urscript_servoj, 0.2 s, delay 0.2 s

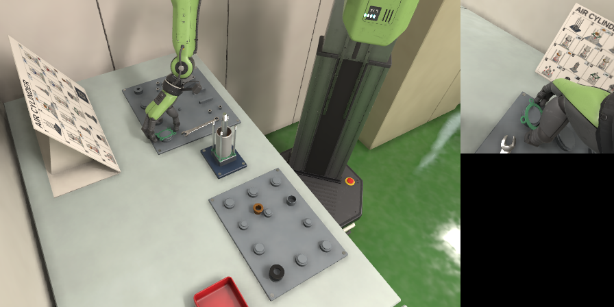R joints -61 103 94 -22 142, 396 -550 16, 9 11 -99, 75 -66 0, 64, tips 15 7 124, 24 86 125, 7 87 125, -10 40 66. Torso joints 760. Base. Camera 1123 -170 881, -62 -14 -77, -26 97 3
servoj([-1.0640, 1.7941, 1.6346, -0.3921, 2.4847])
rq_move(85)
set_thumb([0.015, 0.007, 0.124])
set_index([0.024, 0.086, 0.125])
set_middle([0.007, 0.087, 0.125])
set_ring([-0.010, 0.040, 0.066])
set_torso([0.760])
set_base([0.000, 0.000, 0.0000])

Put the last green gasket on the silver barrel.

rq_move(84)
set_index([0.024, 0.087, 0.125])
set_torso([0.757])
